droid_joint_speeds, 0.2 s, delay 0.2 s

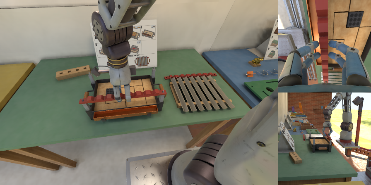R joints -33 5 129 2 48 32, 605 202 148, -4 0 -100, 100 -1 -4, 24, tips 18 -22 145, 18 18 144, -18 18 145, -18 -20 145. Torso joints 355. Base. Camera 308 179 503, 65 -9 -76, -14 -99 0

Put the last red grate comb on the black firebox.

[0.00, 0.00, 0.00, 0.00, 0.00, 0.00, 0.66, 0.000, -0.008, 0.005, 0.000, 0.009, 0.008, 0.000, 0.006, 0.005, 0.000, -0.005, 0.006, 0.000, 0.000, 0.000, 0.00]
